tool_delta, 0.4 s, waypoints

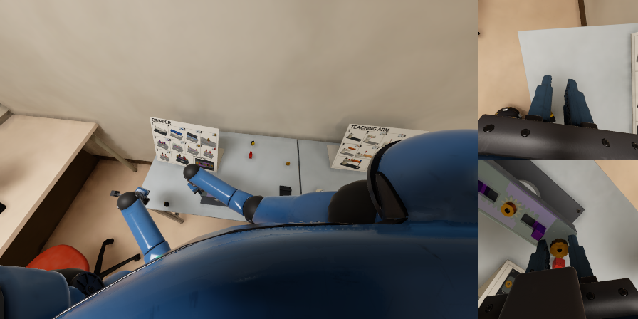R -203 850 295, 0 100 0, -74 0 -67, 30. L -500 821 248, -31 88 36, 44 -20 87, 21. Base. Head -16 60. Camera 948, 0 87 50, 100 0 0

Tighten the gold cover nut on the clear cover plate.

R500500500500500500470 L500500500 B500500500
